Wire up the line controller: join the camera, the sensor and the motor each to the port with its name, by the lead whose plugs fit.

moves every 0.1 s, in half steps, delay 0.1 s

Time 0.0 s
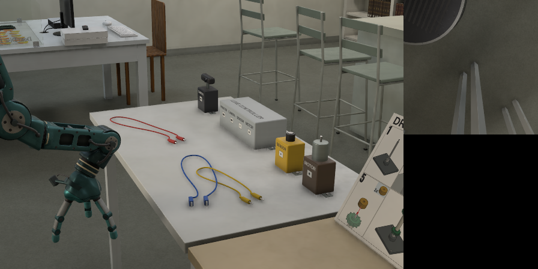C519 R424678589500600500580500560148t500416653i573542653m427542653e390593564

hold
R503500481500504494500t500506500i495497500m505497500
R505498449499510482500t500512500i490494500m510494500
R504490414495518472500t500511500i490494500m510494500
R501480390492524469500t500509500i491495500m509495500
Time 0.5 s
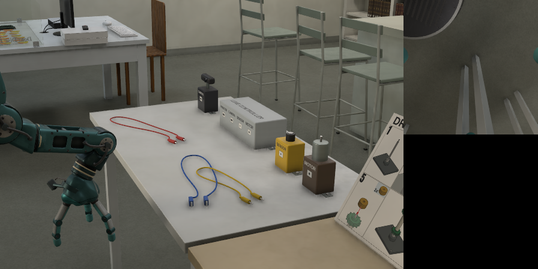C519 R425677580511599499584492554131t500426653i564537653m436537653e382595557

R502472377488528470500t500506500i491495500m509495500
R502470377483528474500t500505500i491495500m509495500
R505466381479530477500t500505500i491495500m509495500
R507460380476532482500t500507500i491495500m509495500
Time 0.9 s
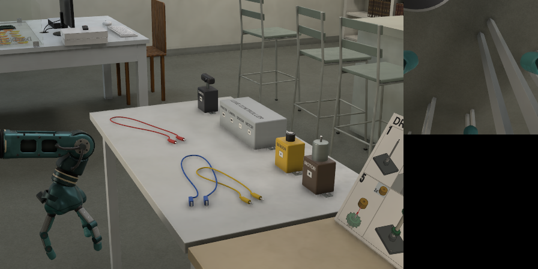C519 R426671554528595485590480538110t500434653i554531653m446531653e366595549

R508456382477532483500t500508500i490495500m509495500
R504452385475532484500t500508500i490494500m510494500
R501450388473534484500t500508500i490494500m510494500
R499446388474534486500t500508500i490494500m510494500
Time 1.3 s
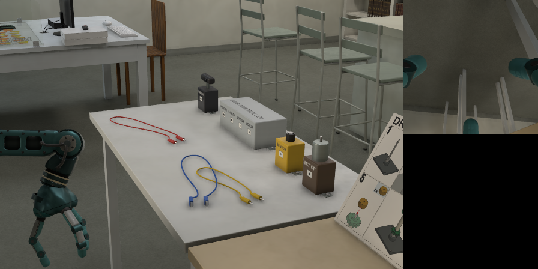C519 R427661530532587463594474520087t500443653i542524653m458525653e361595551

R501446388474534488500t500508500i490494500m510494500
R505448387475534490500t500508500i489494500m511494500
R507448386477534490500t500511500i489494500m511494500
R505448389477534490500t500512500i489493500m511493500
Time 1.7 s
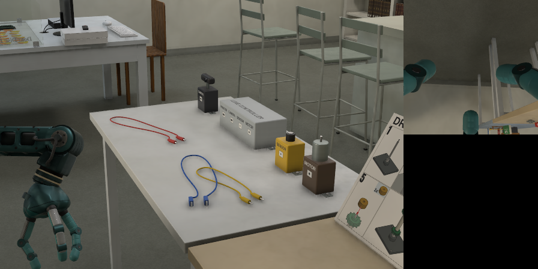C519 R427651509528579445595469504064t500452653i532518653m468518653e362595554

R504454406479530491500t500513500i489493500m511493500
R504462429484522494500t500513499i494497499m506497499
R503476456491514496500t500513499i495497499m506497499
R501488481t500513500
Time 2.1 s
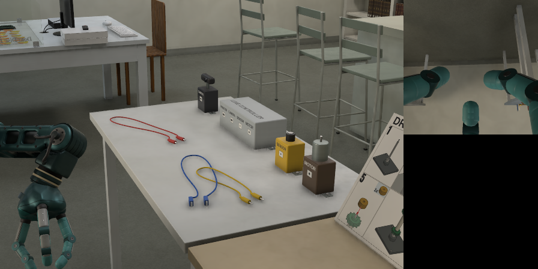C519 R427642491521570431593464491037t500468653i521512653m479512653e370596554

R501498496498502499500t500505498i490494496m510494496
Rt500501500i499499500m501499500
Rt500501500i499500500m501500500
Rt500510498i493496497m507496497 B502500503
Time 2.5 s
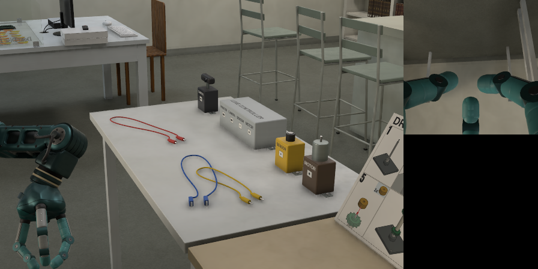C519 R427641489520569430592463490025t500476652i516509651m484509651e371596553

Rt500503500i502501501m498501501 B508500512
Rt500504498i495497498m505497498 B517500525
Rt500497502i506503503m494503503 B526501539
R506500507 B534502550
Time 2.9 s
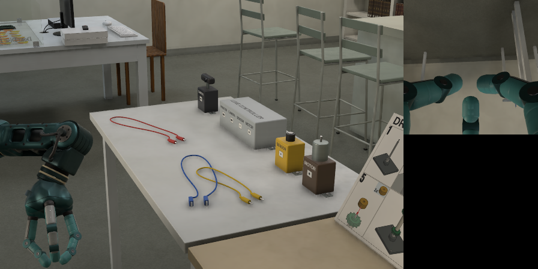C519 R435641497525569432593462496017t500481651i514508650m487508651e375596558

Ri505503502m495503502 B540502559
B545503566
B549503574
B553504578
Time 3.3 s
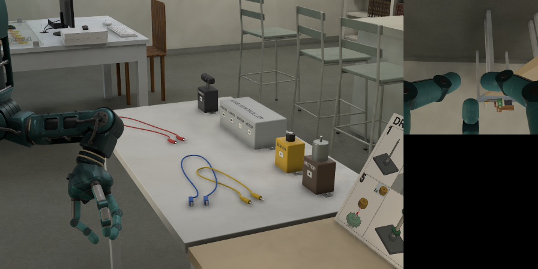C519 R456641525537569437592463513026t500479653i518511653m482511653e385596573

B554504579
B554504579
B553504577
B551504574
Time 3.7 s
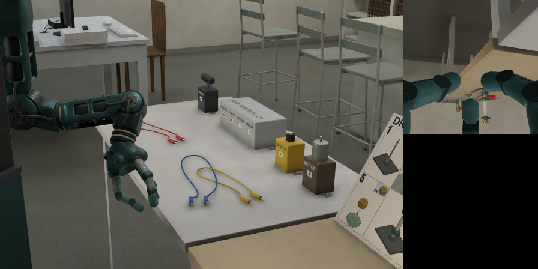C519 R473641564550569447586463534026t500479653i518511653m482511653e393596594

B546503568
B540503558
B534502549
B527501538
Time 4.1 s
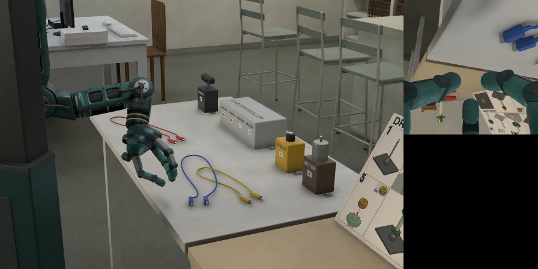C519 R479641596559569457579463549026t500479653i519511653m482511653e396596611

B518501525
B509501514
B505501501
B508501488
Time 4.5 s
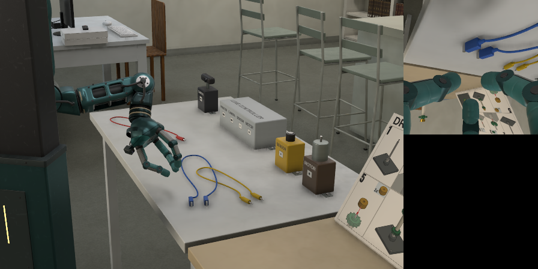C519 R480641605561568460577463553026t500479653i519511653m482511653e396596616

R499500496 B517500475
R501500502 B527500461
R502500508498500501500 B535499448
R504500507 B542498436
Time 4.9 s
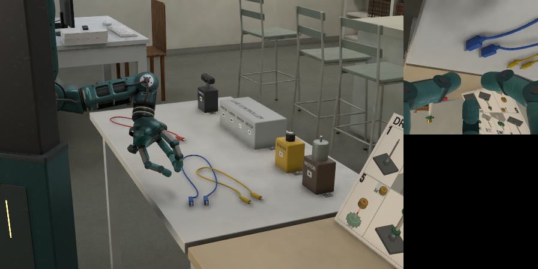C519 R482641605558569456580462547026t500479653i519511653m482511653e399596622

B548497427
B552496422
B555496418
B556495417
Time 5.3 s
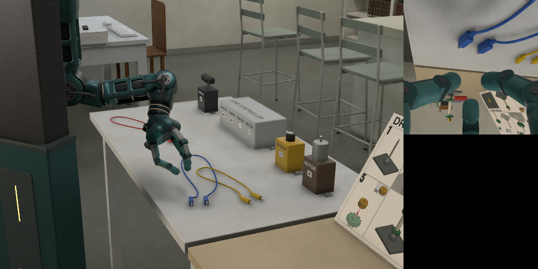C519 R489641607546568443589463527026t500479653i519511653m482511653e413596644

B556495417
B555495420
B552496427
B546497435
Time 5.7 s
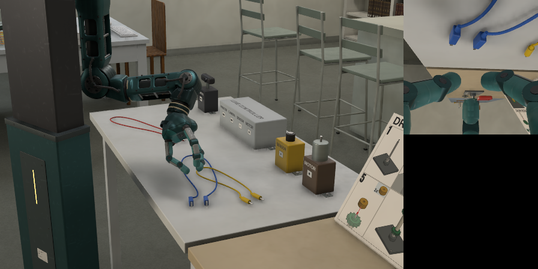C519 R496641607532568434593463506026t500479653i519511653m482511653e430596660

B539497444
B532498454
B524498468
R498500499 B515499481
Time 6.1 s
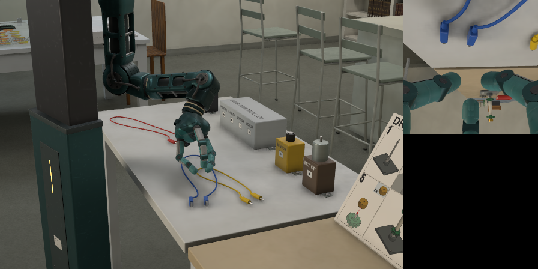C519 R501641606522568431593463493026t500479653i519511653m482511653e442596668

hold
R498500501
hold
hold
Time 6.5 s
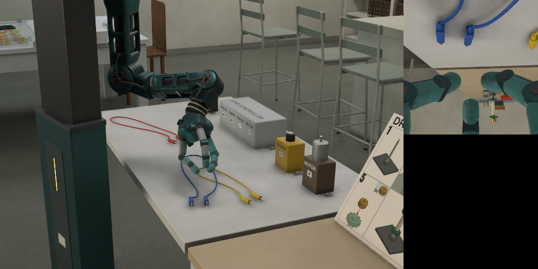C519 R501641606521568430593463492026t500479653i519511653m482511653e444596668

R500500500
hold
hold
hold
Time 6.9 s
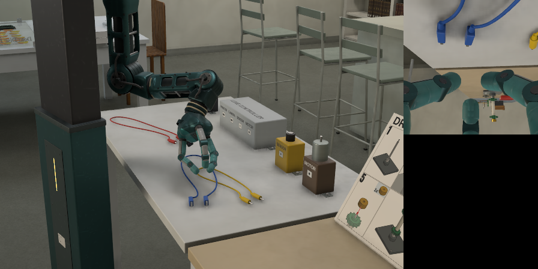C519 R501641606521568430593463492026t500479653i519511653m482511653e444596668

hold
R502524493500502500500
R505548488500504500500
R506556490500504500500
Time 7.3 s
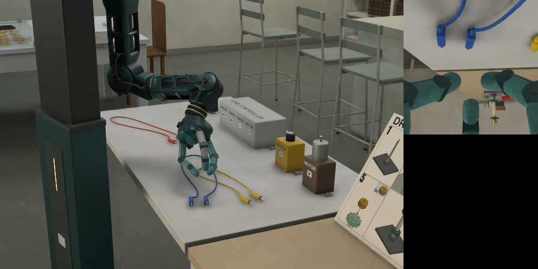C519 R501646605520568430592463491026t500479653i519511653m482511653e445596668

R503546495
R499526498
hold
R498500501
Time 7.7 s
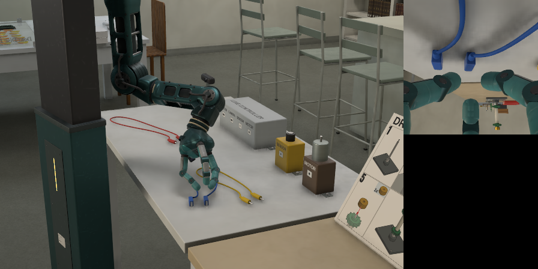C519 R502652604520568430592463490026t500479653i518511653m482511653e446596667

hold
R501504498500504500500
R506518484500516500500
R511534472500528500500
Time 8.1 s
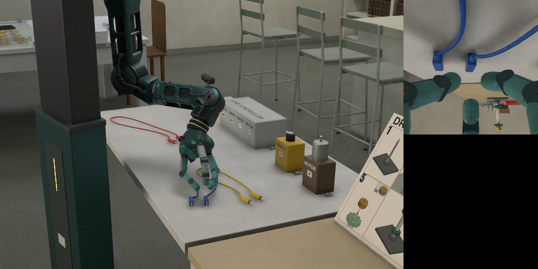C519 R502653603518568429592463488026t500479653i518511653m482511653e447596667

R510538477500524500500
R504532491
R498518501
hold
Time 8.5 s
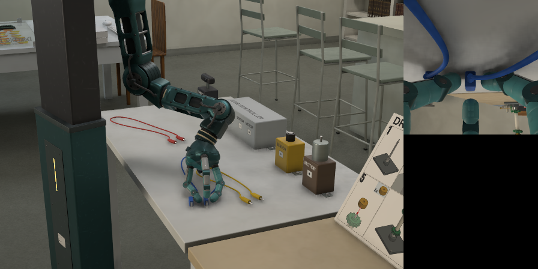C519 R503660599509568427590463476025t500481652i518511652m482511653e456595663

Rt500498501
Rt500501501i498499500m503498500
Rt500504501i496498500m505497500
hold
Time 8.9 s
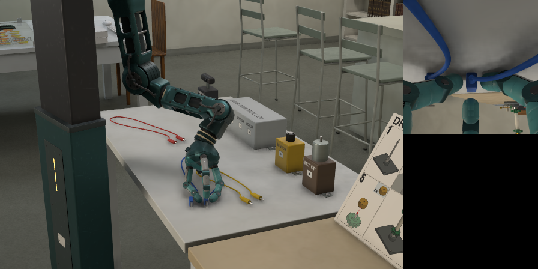C519 R502660600509568427590463476020t500483652i517510652m484509653e456595663

R502494499t500505500i496498500m505497500
R500482500t500505500i496498500m505497500
R500466500t500505500i496498500m505497500
R500456500t500500499i500500499m505497500
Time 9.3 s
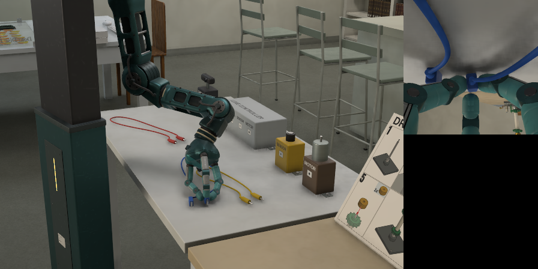C519 R503657600509568428590463476011t500488653i514508653m489506653e455595664

R500454500t500499499i500500499m505497499
R499462498m505497499
R499480498t500506498i493496497m506497497
R499494498t500515493i482489490m516491489
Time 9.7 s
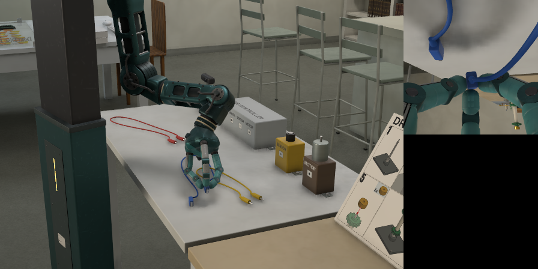C519 R503649600509568428590463476007t500487652i514508652m494503652e454595664

Rt500519490i476486485m520488484
Rt500518490m518490486
Rt500518489i478487485m515491488
Ri478487485
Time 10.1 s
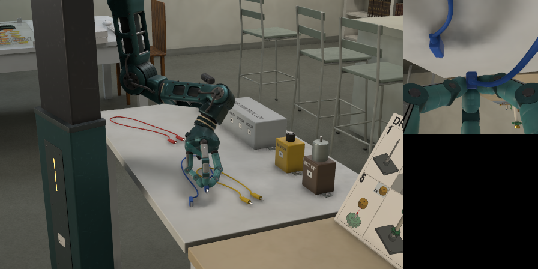C519 R503649599509568428590463476002t500489652i512507652m498501649e454595664

R501500512503496497500i478487485m514492489
R505500540514488490500i478487485
R508500568524480483500
R508500593533470477500
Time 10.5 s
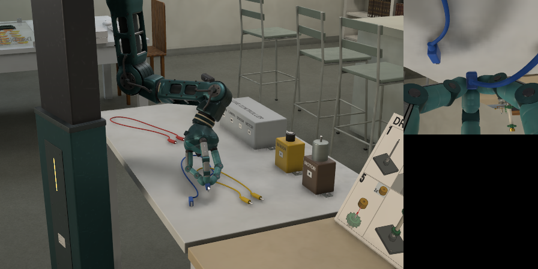C519 R504649607519574435589459480001t500489652i512507652m498501649e448596667

R508500608538464471500t500521487i475485481m516491487
R510502615542462470500t500522486i472484479m521488481
R511504619542464470500t500524485i471483477m523487479
R512504621542464470500
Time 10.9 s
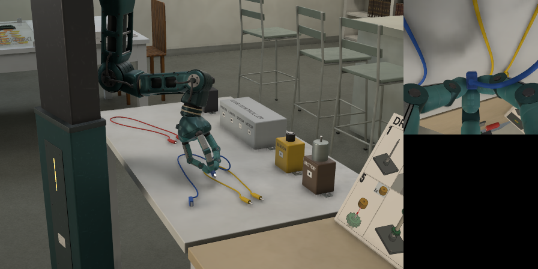C519 R507650631548581466583446488000t500490652i512507651m499501649e433594672

R509502620542464470500
R509500618542464470500
R509500618540464471500
R511500617540464471500
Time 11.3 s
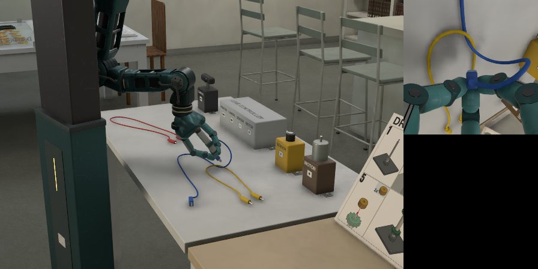C519 R509650654566575498575434490000t500490652i512507651m500500648e424592676

R513502617540464471500
R516500614542464470500
R514500614542466470500
R510500615542466470500
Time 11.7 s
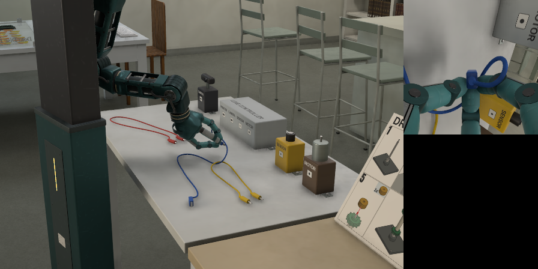C519 R513649682576552539561422486000t500490652i512507651m500500648e418590676

R505502619540466471500
R503500619540466471500
R502498615538466471500
R506494606536470472500
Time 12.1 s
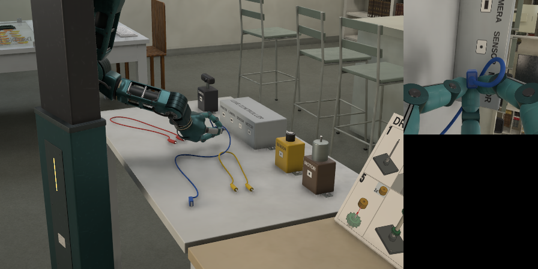C519 R513648707571522567548415476000t500490652i512507651m500500648e421592669

R512498590529476478500m520488481
R519512563517484487500
R522520536
R514514515
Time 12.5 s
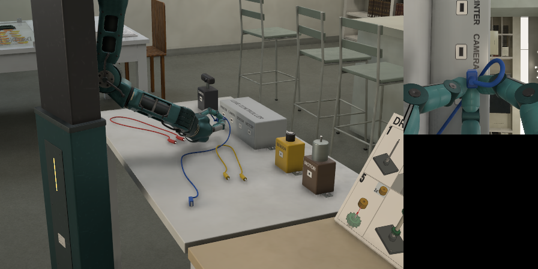C519 R516649721564504576542414470000t500490652i512507651m500500648e430594666

R503506503
hold
hold
hold
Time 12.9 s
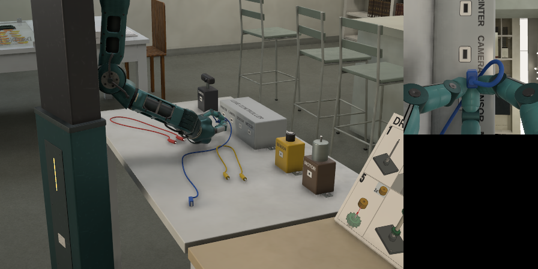C519 R517650722564504577542414470000t500490652i512507651m500500648e433595666

R497498497496502509500
R494496491493504519500
R490492484486506526500
R488488480482510532500
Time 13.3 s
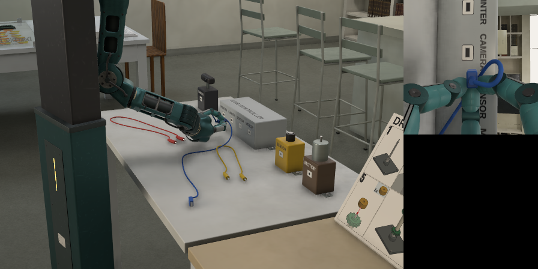C519 R516649720565516574551418473000t500490652i512507651m500500648e429594665

R488486480478512535500
R487488483477514537500
R489490482474516536500i475486481
R489490482473518536500
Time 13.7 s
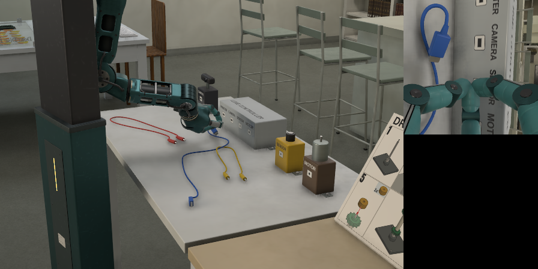C519 R513648716564544563568430481000t500491651i509505650m501499647e426593663

R488488480470520535500t500502501i500500502m495503505
R485486481468524534500i499500502
R483486484465526532500t500504501
R483488484467526530500t500507499i495497500m497502503
